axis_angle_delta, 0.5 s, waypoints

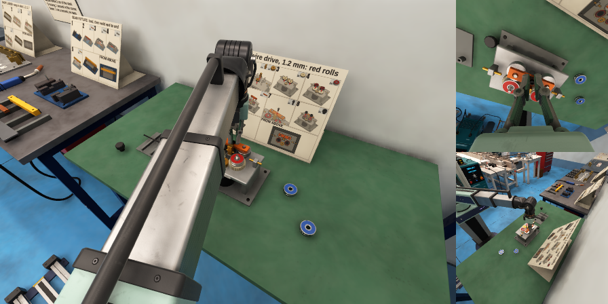R 731 223 135, 0 0 -100, 44 -90 0, 8. Base. Camera 343 -3 546, 58 37 -72, 52 -85 -2

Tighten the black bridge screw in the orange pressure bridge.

position: 0.1 -0.2 -0.2; rotation: -0.01 0.02 -1.00 20.9; gripper: 0.6
base: 0.0 0.1 0.0
